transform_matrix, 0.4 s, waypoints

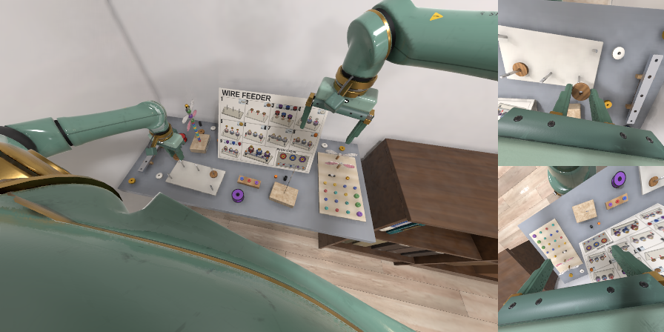R 475 -9 324, 0 0 -100, 0 100 0, 110. L 331 476 94, 0 0 -100, -9 100 0, 33. Base. Head 27 57. Camera 103 31 641, 48 24 -84, 45 -89 0
right matrix: -1.000 0.000 -0.001 0.475 0.000 1.000 -0.001 -0.009 0.001 -0.001 -1.000 0.324; gripper: 0.110
left matrix: -0.996 -0.090 -0.001 0.331 -0.090 0.996 0.002 0.476 0.000 0.002 -1.000 0.094; gripper: 0.033
base: 0.000 0.000 0.000
head: 0.465 0.999

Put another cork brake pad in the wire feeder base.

right matrix: -1.000 0.000 0.000 0.475 0.000 1.000 0.000 -0.009 0.000 0.000 -1.000 0.324
left matrix: -0.995 -0.100 0.000 0.328 -0.100 0.995 -0.004 0.472 0.001 -0.004 -1.000 0.088; gripper: 0.023
